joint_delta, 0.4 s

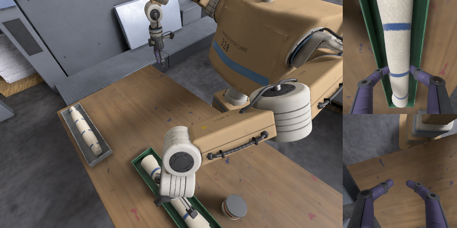R joints 129 30 -117 115 -70 26 82, 358 -231 142, 0 0 -100, 0 100 0, 28, tips 0 -23 146, 0 22 146. L joints 100 20 -126 40 -65 37 -45, 543 327 32, 6 -16 -98, 95 30 1, 39, tips 0 27 146, 0 -28 147. Torso joints 485. Base. Camera 561 461 596, -21 -60 -77, -92 39 -6

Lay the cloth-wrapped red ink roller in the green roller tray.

R500500500500500500500499t500500499i500500500 L500500500500500501500510t500506500i500496500 B500500500
